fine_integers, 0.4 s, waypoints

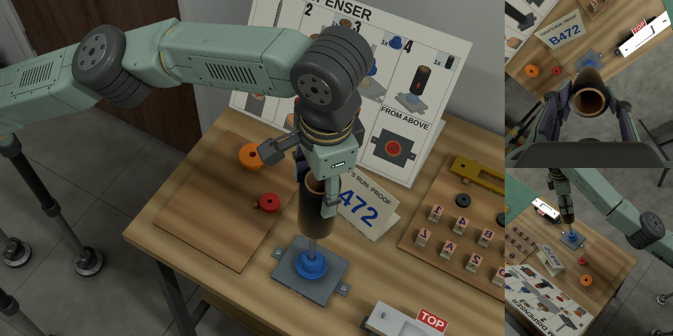R 851 -102 290, 0 1 -100, 50 -87 -1, 56. Camera 871 -544 1005, -14 54 -83, 98 19 -4
85118,-10189,28978,-30266,-8110,-44,5554

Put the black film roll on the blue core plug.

84747,-10167,19047,-30341,-8130,79,4717
